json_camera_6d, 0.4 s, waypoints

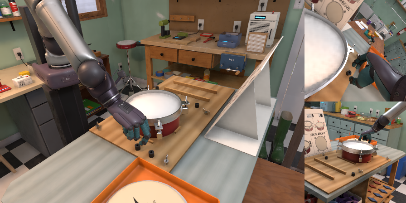R -52 115 628, 5 86 50, 89 19 -41, 33, tips 15 23 124, 24 70 125, 6 71 125, -10 40 66, -22 39 59. Base. Camera 469, -5 -86 -50
{"arm": {"position": [-0.052, 0.115, 0.628], "rotation": [0.448, -0.468, 0.761, 0.893, 0.189, -0.409], "gripper": 0.033, "thumb": [0.015, 0.023, 0.124], "index": [0.024, 0.070, 0.125], "middle": [0.006, 0.071, 0.125], "ring": [-0.010, 0.040, 0.066], "little": [-0.022, 0.039, 0.059]}, "base": [0.000, 0.000, 0.000]}

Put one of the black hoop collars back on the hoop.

{"arm": {"position": [-0.048, 0.144, 0.647], "rotation": [0.448, -0.468, 0.762, 0.893, 0.189, -0.409], "gripper": 0.033, "thumb": [0.015, 0.023, 0.124], "index": [0.024, 0.070, 0.125], "middle": [0.006, 0.071, 0.125], "ring": [-0.010, 0.040, 0.066], "little": [-0.021, 0.039, 0.059]}, "base": [0.000, 0.000, 0.000]}
